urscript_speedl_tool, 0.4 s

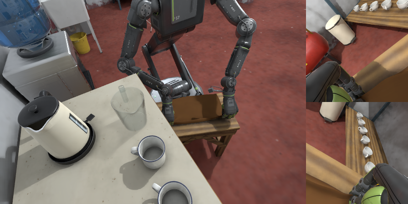R 13 864 548, 1 100 1, -3 1 -100, 0, tips 16 40 125, 22 51 126, 6 47 125, -12 47 122, -28 49 109. L 346 862 571, 0 100 3, -7 -3 100, 0, tips 16 -32 124, 21 -46 124, 4 -46 125, -12 -47 122, -27 -49 109. Camera 1375, -9 76 65, 99 12 0

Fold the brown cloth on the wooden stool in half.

speedl(in_tool([0.000, -0.002, 0.004, 0.00, 0.00, 0.00]), a=5) # right
rq_move(255) # right
set_thumb([-0.005, -0.044, 0.026]) # right
set_index([0.004, 0.035, 0.017]) # right
set_middle([-0.001, 0.025, 0.008]) # right
set_ring([-0.001, 0.014, 0.000]) # right
set_little([-0.004, 0.016, 0.001]) # right
speedl(in_tool([0.001, 0.002, 0.005, 0.00, 0.00, 0.00]), a=5) # left
rq_move(255) # left
set_thumb([-0.005, 0.034, 0.021]) # left
set_index([0.006, -0.037, 0.019]) # left
set_middle([-0.002, -0.030, 0.010]) # left
set_ring([-0.001, -0.017, 0.001]) # left
set_little([-0.003, -0.013, 0.001]) # left
